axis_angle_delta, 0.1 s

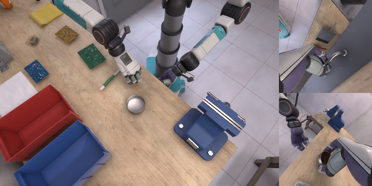R 357 -198 175, 0 0 -100, 71 71 0, 43, tips 15 16 122, 21 74 123, 4 75 123, -12 68 120, -27 69 107. L 362 -111 49, 42 -90 8, -7 6 100, 0, tips 17 -38 123, 24 -51 118, 4 -55 118, -13 -51 113, -20 -41 99. Camera 711 -132 782, -40 -6 -91, -3 100 -5

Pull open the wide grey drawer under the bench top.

right position: -0.1 0.1 0.0; rotation: -0.96 -0.26 -0.08 0.1; gripper: 2.8; thumb: 0.1 2.4 -0.6; index: -0.1 -1.3 -0.2; middle: 0.0 -1.1 -0.3; ring: 0.0 0.0 0.0; little: 0.0 0.0 0.0
left position: -2.1 2.2 0.3; rotation: -0.53 0.84 0.13 0.2; thumb: -0.1 -0.6 -0.2; index: -0.4 1.0 -0.5; middle: 0.1 0.8 -0.5; ring: 0.1 0.2 -0.1; little: -0.1 -0.1 0.1
